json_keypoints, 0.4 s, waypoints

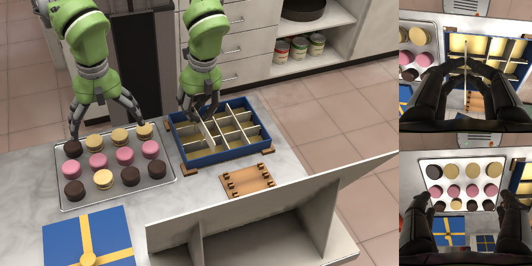R 400 -131 1011, 0 0 -100, -4 100 0, 126, tips 18 -74 147, 18 74 147, -18 74 147, -18 -74 147. L 387 83 973, -3 -6 -100, -11 99 -6, 0, tips 19 6 146, 18 -7 146, -18 -6 146, -18 7 146. Base. Camera 1014 -100 1630, -64 19 -75, 28 96 1
{"right": {"points": [399.8, -130.7, 1131.0, 403.0, -203.8, 1011.0, 396.7, -57.9, 1010.9], "thumb": [18.4, -73.8, 146.7], "index": [18.4, 73.6, 146.7], "middle": [-18.4, 73.6, 146.7], "ring": [-18.4, -73.6, 146.7]}, "left": {"points": [390.3, 90.5, 1093.1, 385.7, 93.1, 972.8, 387.9, 73.2, 973.9], "thumb": [18.6, 5.9, 146.0], "index": [18.4, -6.5, 145.8], "middle": [-18.4, -5.9, 145.8], "ring": [-18.4, 6.6, 146.0]}, "base": [0.0, 0.0, 0.000]}

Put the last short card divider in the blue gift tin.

{"right": {"points": [399.8, -130.7, 1131.0, 403.0, -203.8, 1011.1, 396.8, -57.9, 1010.9]}, "left": {"points": [383.1, 87.4, 1087.9, 377.1, 89.9, 967.6, 377.9, 69.9, 968.9], "thumb": [18.6, -17.7, 131.8], "index": [18.4, 24.7, 124.8], "middle": [-18.4, 24.7, 124.8], "ring": [-18.4, -26.0, 124.0]}, "base": [-0.1, 0.0, 0.000]}
